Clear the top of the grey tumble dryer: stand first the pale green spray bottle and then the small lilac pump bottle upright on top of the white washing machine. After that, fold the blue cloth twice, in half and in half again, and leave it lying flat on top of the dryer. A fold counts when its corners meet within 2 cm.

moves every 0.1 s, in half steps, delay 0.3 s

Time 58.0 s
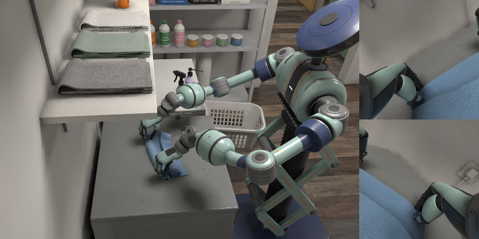C538 R468753531487599495408486463006t515533625i521554627m504554627r488554622e560720598 L486753480486599494592515537006t515466626i521444626m504448626r487450622e575692433

R504498501t504535484i497480491m501489494 Lt505458480i498522489m501512494
Rt505539481i497478489m501487493
R503498502i498478489
R503496502 Li499522490
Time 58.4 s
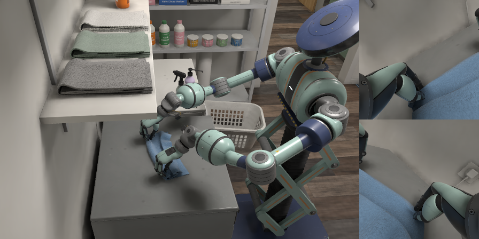C538 R468752531487599494408486463001t514535625i520550625m504552626r488548622e560720598 L486753480487599495592514537002t514463625i520445626m504448626r487452622e575692432

hold
Lm502514493
R503494500t505538481 L503496500i499523489
R503488500501500498500 L503488500501500498500
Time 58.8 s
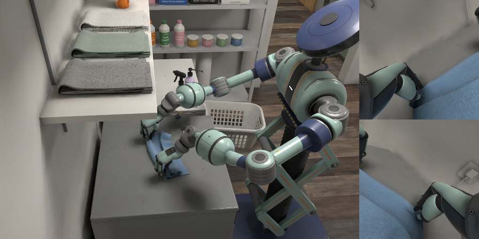C538 R468752531487599495408486463000t515536625i521549625m503549625r488547622e560720598 L486753480487599495592514537002t514463625i520445626m503447627r487452622e575692432

R503478500504500495500 L503478500502500494500t505461480
R503468500503500492500 L503470500503500492500
R504466498502500494500 L502468501503500492500
R504472501502500494500 L503472500502500494500
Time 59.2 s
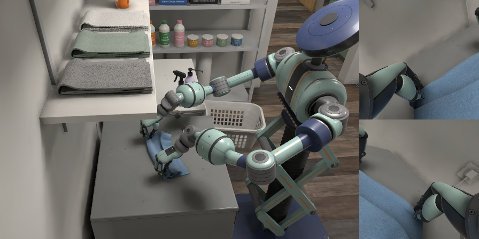C538 R468751532488599495408488463000t515536625i521549625m503549625r488547622e560719598 L486752480488599495592513537002t515463625i521446626m504447627r487453622e575692432

R504484501 L502482501
R504490501 L503490500
hold
hold
